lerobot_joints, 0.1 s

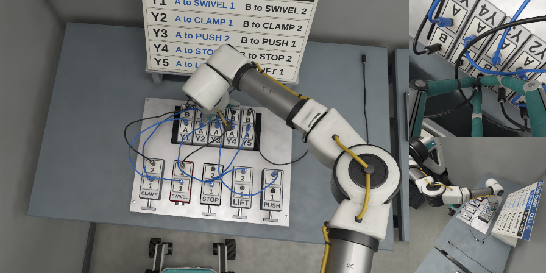R joints 88 23 -106 71 -101 72 142, 650 -94 86, 19 -13 -97, 3 99 -13, 7, tips 0 -10 198, 10 6 199, -8 4 198. Torso joints 444. Base. Camera 310 -67 1083, 24 1 -97, 2 -100 -1
{"j1.pos": 87.7, "j2.pos": 23.0, "j3.pos": -105.9, "j4.pos": 70.5, "j5.pos": -100.5, "j6.pos": 71.8, "j7.pos": 142.4, "grip.pos": 4, "thumb_x.pos": 0.0, "thumb_y.pos": -10.2, "thumb_z.pos": 198.1, "index_x.pos": 9.7, "index_y.pos": 5.6, "index_z.pos": 198.9, "middle_x.pos": -8.2, "middle_y.pos": 3.7, "middle_z.pos": 198.1, "t1.pos": 443.5, "forward.pos": 0.0, "left.pos": 0.0, "turn_left.pos": 0.0}

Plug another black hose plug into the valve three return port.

{"j1.pos": 87.5, "j2.pos": 22.8, "j3.pos": -105.9, "j4.pos": 70.2, "j5.pos": -100.6, "j6.pos": 71.6, "j7.pos": 142.3, "grip.pos": 0, "thumb_x.pos": 0.0, "thumb_y.pos": -1.4, "thumb_z.pos": 195.2, "index_x.pos": -4.1, "index_y.pos": -2.5, "index_z.pos": 192.9, "middle_x.pos": 3.5, "middle_y.pos": -2.1, "middle_z.pos": 193.8, "t1.pos": 443.6, "forward.pos": 0.0, "left.pos": 0.0, "turn_left.pos": 0.0}
